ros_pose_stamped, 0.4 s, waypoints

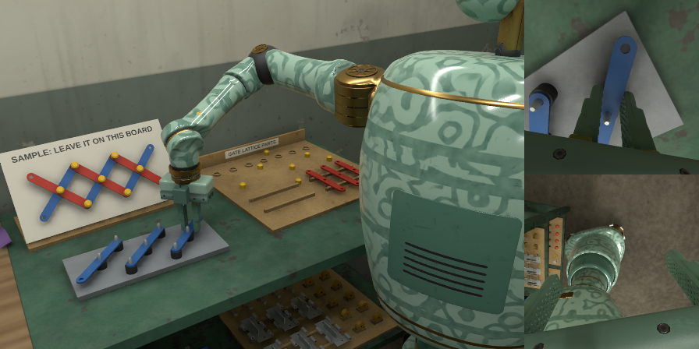R 344 -201 332, 0 0 -100, 0 -100 0, 110. L -92 573 40, 0 0 -100, 35 -94 0, 19. Base. Camera -804 -140 628, 74 53 -42, 57 -82 -3
right_pose: {position: {x: 0.3440, y: -0.2012, z: 0.3317}, orientation: {x: -1.000, y: 0.000, z: 0.001, w: 0.000}}
right_gripper: {position: 0.1100}
left_pose: {position: {x: -0.0919, y: 0.5728, z: 0.0400}, orientation: {x: 0.984, y: 0.180, z: -0.001, w: 0.000}}
left_gripper: {position: 0.0193}
base: {forward: 0.0000, left: 0.0000, turn_left: 0.000}

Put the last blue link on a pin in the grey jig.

right_pose: {position: {x: 0.3439, y: -0.2011, z: 0.3317}, orientation: {x: -1.000, y: 0.000, z: 0.001, w: 0.000}}
left_pose: {position: {x: -0.0917, y: 0.5729, z: 0.0398}, orientation: {x: 0.984, y: 0.176, z: -0.001, w: 0.001}}
left_gripper: {position: 0.0333}
